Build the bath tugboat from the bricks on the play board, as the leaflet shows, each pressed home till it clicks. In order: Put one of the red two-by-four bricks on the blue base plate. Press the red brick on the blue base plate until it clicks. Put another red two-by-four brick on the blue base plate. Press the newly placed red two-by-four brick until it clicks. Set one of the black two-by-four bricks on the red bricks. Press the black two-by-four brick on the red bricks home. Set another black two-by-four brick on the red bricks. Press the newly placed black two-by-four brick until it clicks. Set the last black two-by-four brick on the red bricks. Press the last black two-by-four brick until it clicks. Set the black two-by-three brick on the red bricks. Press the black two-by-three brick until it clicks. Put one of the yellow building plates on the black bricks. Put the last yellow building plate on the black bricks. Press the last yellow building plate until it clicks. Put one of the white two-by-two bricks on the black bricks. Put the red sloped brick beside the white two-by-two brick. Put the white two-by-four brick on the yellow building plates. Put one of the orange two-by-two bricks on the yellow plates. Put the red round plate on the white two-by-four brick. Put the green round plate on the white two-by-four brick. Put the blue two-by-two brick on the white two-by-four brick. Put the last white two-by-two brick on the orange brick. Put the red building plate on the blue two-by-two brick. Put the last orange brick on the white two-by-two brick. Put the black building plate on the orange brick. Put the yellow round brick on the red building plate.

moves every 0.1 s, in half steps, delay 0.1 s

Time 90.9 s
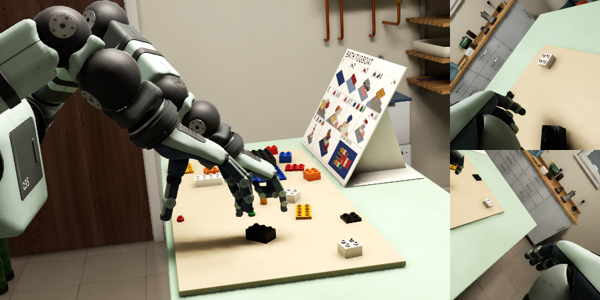C515 R490570434500600500597500524080t513490603i518589604m503589605r489590602e409537404 L509605520500600500400500491048t513502604i512419605m505463562r492466555e440518556

hold
hold
Lt500501500i500498500
Lt500504500i500495500
Lt500507499i501493499
Lt500507499i501494499
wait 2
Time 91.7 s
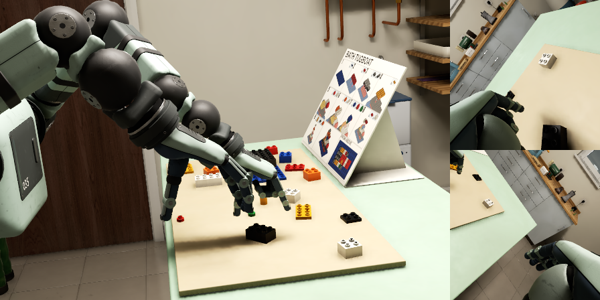C515 R490570434500600500597500524080t513490603i518589604m503589605r489590602e409537404 L509605520500600500400500491060t512510603i513412604m505463562r492466555e440518556

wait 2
L498506501t500498501i499503501
L498512501t500495501i499506501
L499516503t500492500i499509497
L499518503t500490496i500510492
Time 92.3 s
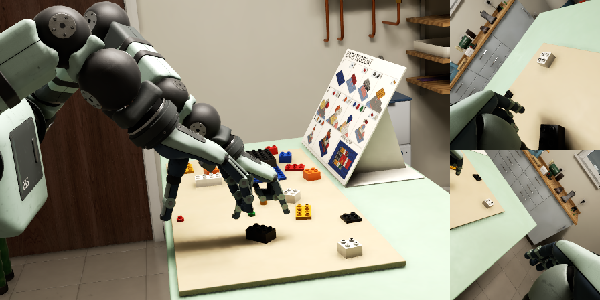C515 R490570434500600500597500524080t513490603i518589604m503589605r489590602e409537404 L509607519500600500400500491055t512508604i512417605m505463562r492466555e440519555

L498520501t500490494i500510488
L498518501i501509489
L498514501i501509493
L498510501i500503497e512514505
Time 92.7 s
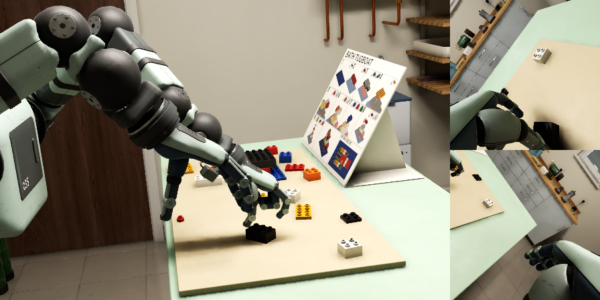C515 R490570434500600500597500524080t513490603i518589604m503589605r489590602e409537404 L510611519500600500400500491030t516490604i513431593m505463562r492466555e442521555

Lt499505491i500503500
L498500504t499501488i500502500
Lt500495491
Lt500492494
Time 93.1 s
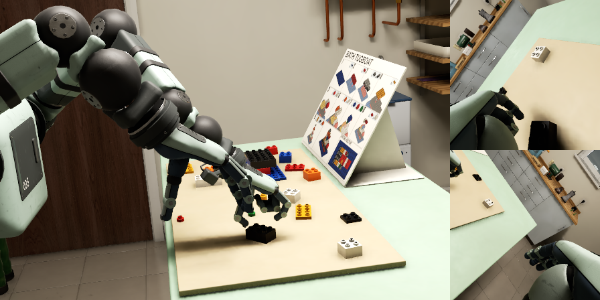C515 R490570434500600500597500524080t513490603i518589604m503589605r489590602e409537404 L510612520500600500400500491032t513494595i513435592m505463562r492466555e443522555

Lt500500501i500502500
Lt500498501i501506499m500500499r500500499
L498500501t500500499i500501500m500501500r500500501
L498506501t501497497i500498500
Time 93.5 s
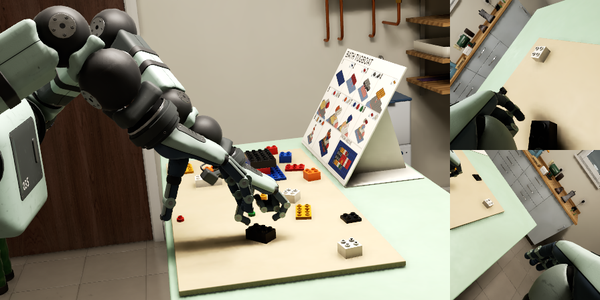C515 R490570434500600500597500524080t513490603i518589604m503589605r489590602e409537404 L510612520500600500400500491026t513490593i514439591m505463562r492466555e443522555

L500514500500498500500t500498498m500500501r500500501
L499518498t501497499
L499514498e513518502
L498508501
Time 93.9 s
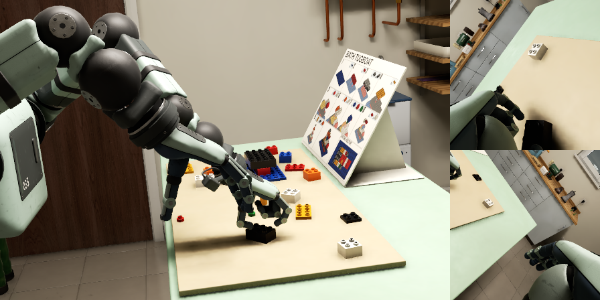C515 R490570434500600500597500524080t513490603i518589604m503589605r489590602e409537404 L510615519500600500400500490024t513486591i514436591m505463563r492466556e444524554

Lt500499500
hold
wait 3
Lt500497500i500503500
Lt500496500i500505500
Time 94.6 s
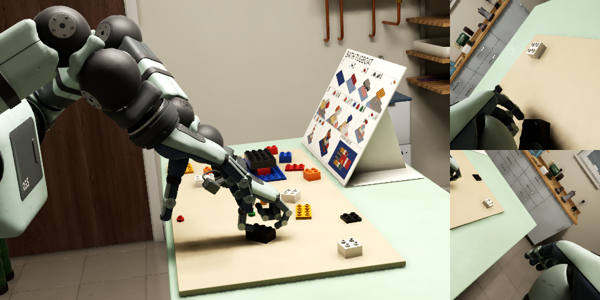C515 R490570434500600500597500524080t513490603i518589604m503589605r489590602e409537404 L510616519500600500400500490023t514485591i514436591m505463563r492466556e446525555

Lt500496500
Li500505500
Lt500497500i500505501
Lt500500499i500502499r500500499
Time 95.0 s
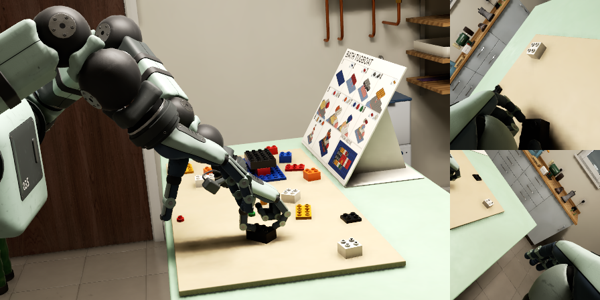C515 R490570434500600500597500524080t513490603i518589604m503589605r489590602e409537404 L510616519500600500400500490017t514482591i514441591m505463563r492466556e446525555

Lt500498499i500503499m500500498r500500498
Lt501497499i501505498m500500497r500500497
Lt501495499
Lm500500498r500500498
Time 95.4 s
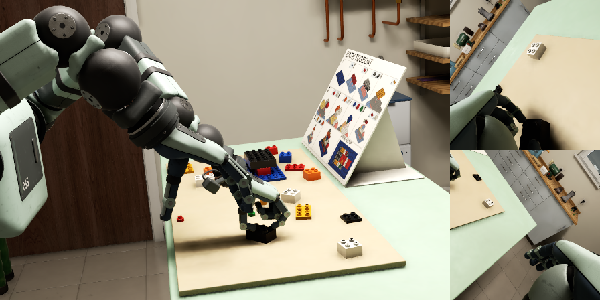C515 R490570434500600500597500524080t513490603i518589604m503589605r489590602e409537404 L510616519500600500400500490016t514482591i514442591m505463560r492466554e445525555

L498494501m500500498
L498484501r500499499
L499472503
L499462503t500494498i501507498m500500498r500499498
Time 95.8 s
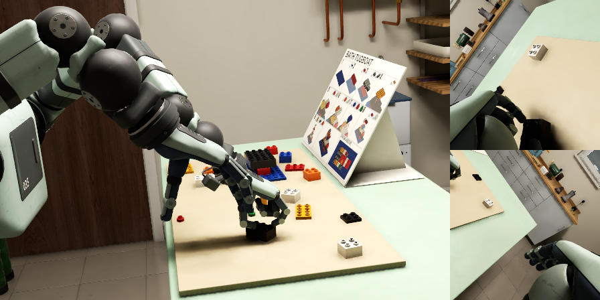C515 R490570434500600500597500524080t513490603i518589604m503589605r489590602e409537404 L510613519500600500400500490016t514481591i514442592m505463558r492465552e444524556

L499466503
Lt500492498i501509497m500500498r500500498
L498494501
Lt501491497i502510496m500500498r500500499
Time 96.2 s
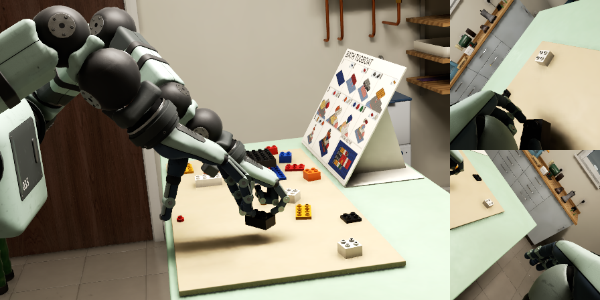C515 R490570434500600500597500524080t513490603i518589604m503589605r489590602e409537404 L510609519500600500400500490016t514481591i514442592m505463556r492465550e443521556

Lt501490496r500499499
L498492508t500489496i502511495m500499498r500499498
L498478520500502500500
L498470540500506500500
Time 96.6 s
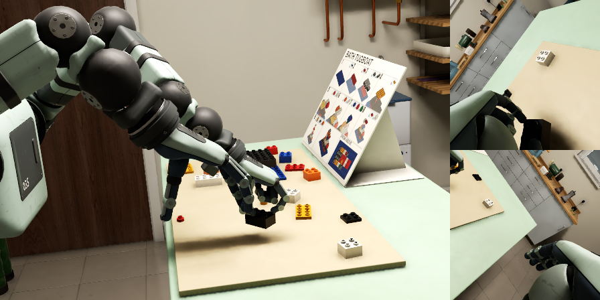C515 R490570434500600500597500524080t513490603i518589604m503589605r489590602e409537404 L510607521500600500400500491016t514481591i514442592m505462554r492464548e442520558

L499472565497510499500
L497478587497514499500
L494486598498516501500
L496488604498518501500
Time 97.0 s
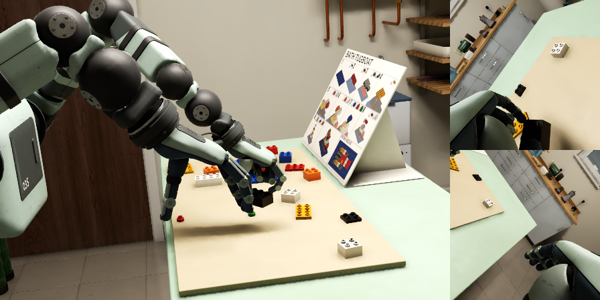C515 R490570434500600500597500524080t513490603i518589604m503589605r489590602e409537404 L510602535500600499400500499016t514481591i514442592m505462554r492464548e441515569

L497486606500518500500
L497488606500518500500
L499488607498518501500
L500490611498518501500
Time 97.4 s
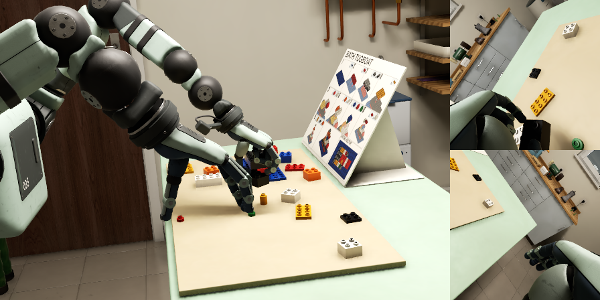C515 R490570434500600500597500524080t513490603i518589604m503589605r489590602e408537404 L509600557500600499401500513016t514481591i514442592m505462554r492464548e436511590

L498490612498518501500
L497492610498518501500
L498490608500518500500
L497490610500518500500e470524568
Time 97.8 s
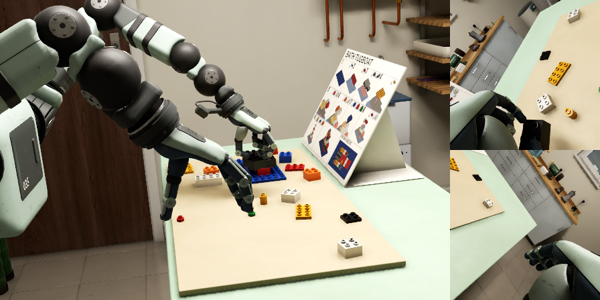C515 R490570434500600500597500524080t513490603i518589604m503589605r489590602e408537404 L509598581499600498403499526016t514481591i514442592m505462554r492464548e429513609

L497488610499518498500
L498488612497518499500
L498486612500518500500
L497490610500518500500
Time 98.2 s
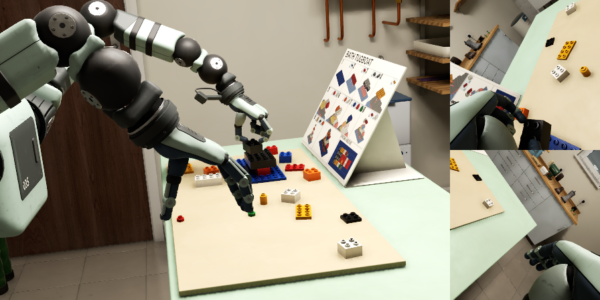C515 R490570434500600500597500524080t513490603i518589604m503589605r489590602e408537404 L509596605499600497408500539016t514481591i514442592m505462554r492464548e422518622

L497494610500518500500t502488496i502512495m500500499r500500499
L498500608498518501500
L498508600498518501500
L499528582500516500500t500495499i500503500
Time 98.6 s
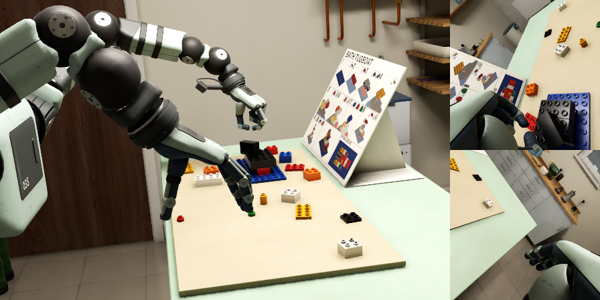C515 R490570434500600500597500524080t513490603i518589604m503589605r489590602e408537404 L509595628498600496414500551001t515471588i516453588m506462553r492464547e422525628

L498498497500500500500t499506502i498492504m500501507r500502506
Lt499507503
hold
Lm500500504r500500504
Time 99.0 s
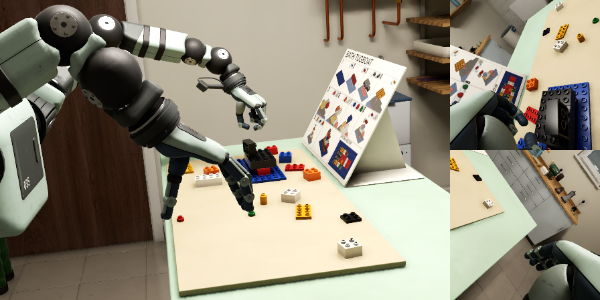C515 R490570434500600500597500524080t513490603i518589604m503589605r489590602e409537404 L509596631498600496415500553007t514474590i515447591m506463559r492466552e423527629

L500500500r500500503
Lt500501500i500499500
L497488499t500505500i500496500
L497474499t499508501i499492500
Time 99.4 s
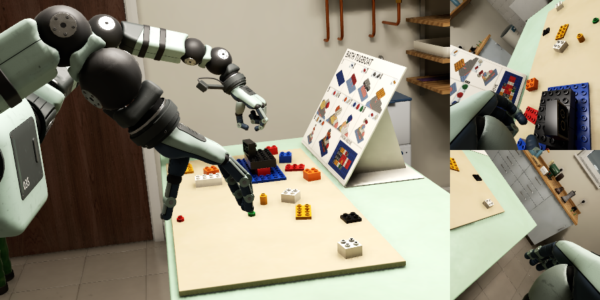C515 R490570434500600500597500524080t513490603i518589604m503589605r489590602e409537404 L509596631498600496415500553009t514476590i514445591m506463562r492466555e423527629

L497464499t499510501i498490500
L497464499t497510501i498489500
L497474499t499509501i499491501
L497488499
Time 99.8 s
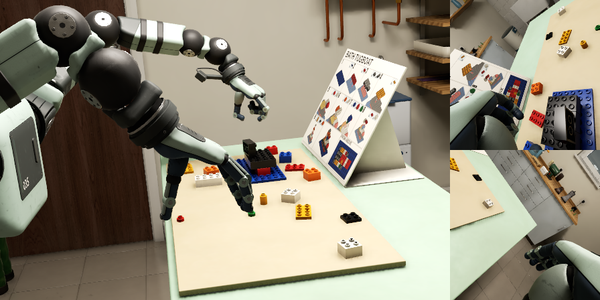C515 R490570434500600500597500524080t513490603i518589604m503589605r489590602e408537404 L509588630498600496415500553029t512489592i513432592m506463562r492466555e422524628

hold
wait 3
L496498498
hold
hold
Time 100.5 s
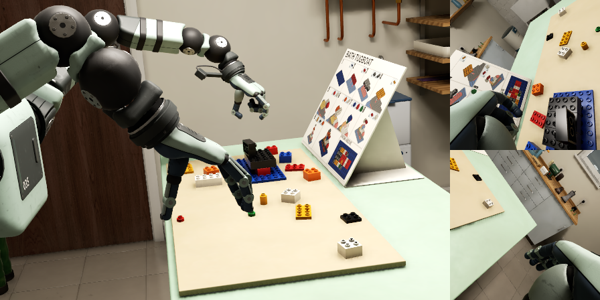C515 R490570434500600500597500524080t513490603i518589604m503589605r489590602e408537404 L509588630498600496415500553033t513492592i513429592m506463562r492466555e421524628

hold
Lt500501501i500499502
Lt501504507i499494508
Lt502511511i500487511
Lt500515510i500487509
Lt499514505i501491504
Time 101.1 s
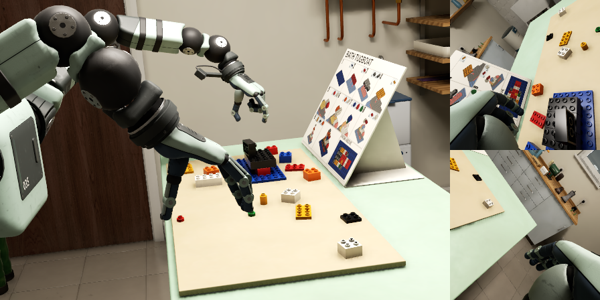C515 R490570434500600500597500524080t513490603i518589604m503589605r489590602e408537404 L508588630498600496415500553046t514499601i512418602m506463562r492466555e421524628

Lt500507500i501495500
Lt500504499
hold
hold
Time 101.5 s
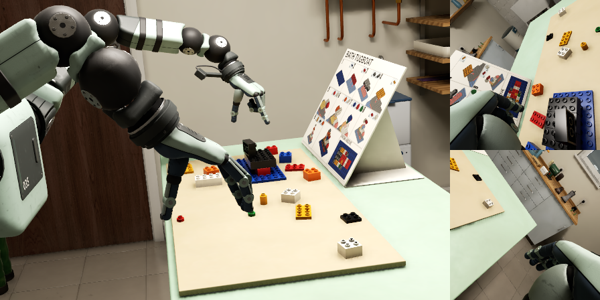C515 R490570434500600500597500524080t513490603i518589604m503589605r489590602e408537404 L508588630498600496415500553059t513510603i513414605m506463562r492466555e421524628

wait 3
L500500496503484501500t500493501i500502500
L501500495506468503500t500490502i500506501
L500498493507462505500i500505500
L500498493507462505500t500494500i500501499
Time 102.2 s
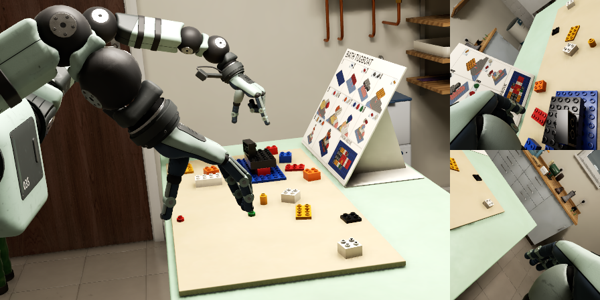C515 R490570434500600500597500524080t513490603i518589604m503589605r489590602e408537404 L509588630497600498408497539049t513504604i513420607m506463562r492466555e420520626

L499500494507462505500i500498499
L500502496506462506500t500497499i500497498
L500502496506462506500t500499500i500494498
L501500495507464505500t500494501i500499500
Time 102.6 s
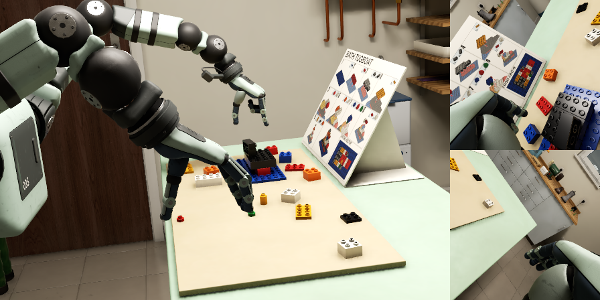C515 R490570434500600500597500524080t513490603i518589604m503589605r489590602e408537404 L509589629493600501401493515043t513499604i513423607m506463562r492466555e421517622

L501500495507464505500t499499500i499493498
L500502496507462505500i499497498
L500502496507462505500i500498499
L501502495508462507500t500501500i500499499
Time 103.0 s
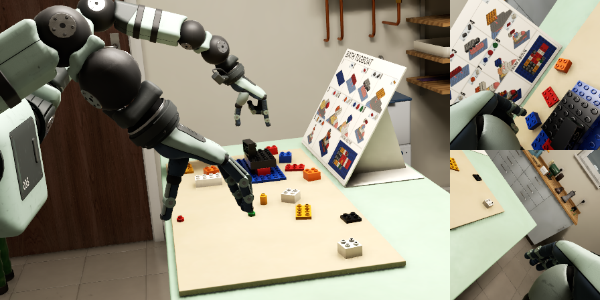C515 R490570434500600500597500524080t513490603i518589604m503589605r489590602e409537404 L509589628488599504402489486042t513497604i512421607m506463562r492466555e424514615

L501502495508462507500i500498498
L501502497507462505500
L501502497507462505500t500499500i500496499
L500502496506464506500t500491500i500504501m500500499r500500499
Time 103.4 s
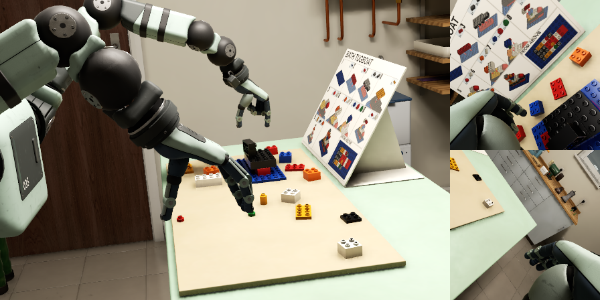C515 R490570434500600500597500524080t513490603i518589604m503589605r489590602e408537404 L510590627482598505410486458043t512498604i512422606m506463562r492466555e430513607

L500502496506464506500t500501500i500502500m500500501r500500501
L499502498507462505500t500502500
L499504498507462505500i500500499r500500501
L499504498507462505500t500498500
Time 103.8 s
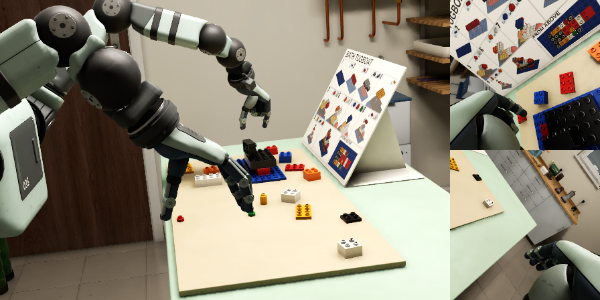C515 R490570434500600500597500524080t513490603i518589604m503589605r489590602e408537404 L510590626477597504426485434040t512496605i512423606m506463562r492466556e437515598

L500504500507462505500t501489500i501508501m500500498r500500498
L500504500507464505500t500501500i500499500m499500500r500500499
L500504500506464506500i500499500
L498504501507462508500m500500501r500500501
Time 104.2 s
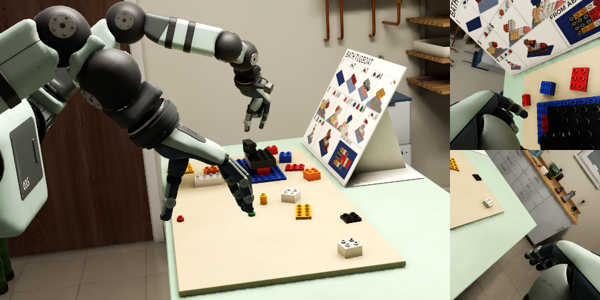C515 R490570434500600500597500524080t513490603i518589604m503589605r489590602e408537404 L510591625472596502451487414036t513493605i513425606m505463562r492466555e447524587

L498506501508462507500
L498506501507462505500
L498506501506462503500
L500506500507464505500
